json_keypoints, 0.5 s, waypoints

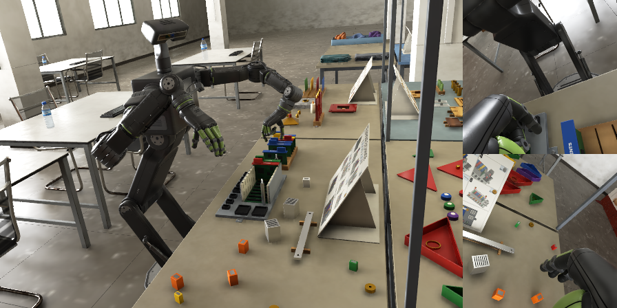R 381 -452 337, 0 0 -100, 94 -34 0, 96, tips 15 -12 123, 21 106 124, 4 106 125, -13 107 122, -28 104 102. L 443 142 157, 4 1 -100, 94 34 4, 35, tips 15 -12 124, 15 -81 125, 6 -43 74, -10 -40 66, -21 -39 59. Base. Camera 855 -1504 756, -33 87 -36, 94 32 -10
{"right": {"points": [380.9, -452.4, 457.4, 326.3, -432.2, 337.5, 435.2, -472.0, 337.3], "thumb": [15.0, -12.0, 123.1], "index": [21.1, 105.7, 124.2], "middle": [4.0, 106.2, 125.3], "ring": [-12.5, 106.7, 121.6], "little": [-28.1, 104.4, 102.2]}, "left": {"points": [438.3, 140.0, 276.6, 469.0, 151.0, 157.9, 417.0, 132.1, 155.6], "thumb": [14.6, -11.7, 124.4], "index": [15.2, -80.8, 125.2], "middle": [6.2, -43.3, 73.9], "ring": [-9.7, -40.3, 65.8], "little": [-20.9, -39.1, 59.3]}, "base": [0.0, 0.0, 0.000]}

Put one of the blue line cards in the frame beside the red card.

{"right": {"points": [380.2, -452.7, 457.7, 325.2, -432.7, 337.9, 434.7, -471.1, 337.5], "thumb": [14.9, -11.9, 123.1], "middle": [3.9, 106.2, 125.3]}, "left": {"points": [468.3, 152.9, 230.3, 501.2, 153.2, 111.6, 445.5, 153.2, 109.2], "thumb": [14.5, -11.8, 124.4], "index": [15.2, -81.0, 125.2], "middle": [6.2, -43.3, 73.2], "little": [-20.7, -39.1, 59.4]}, "base": [0.1, -0.4, 0.000]}
